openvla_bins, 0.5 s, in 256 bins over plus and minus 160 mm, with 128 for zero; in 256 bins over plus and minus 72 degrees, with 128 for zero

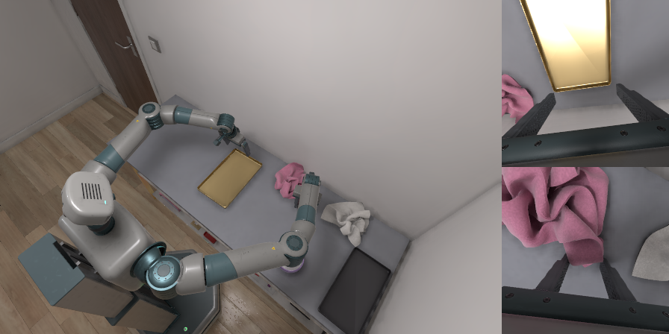R 270 213 1385, 2 56 83, 91 34 -24, 62. L -70 -102 1428, 17 37 91, -81 -48 34, 128. Base. Camera 1283, -1 -56 -83

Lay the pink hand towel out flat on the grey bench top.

128 127 129 128 128 128 104 128 128 128 128 128 128 254 128 128 128
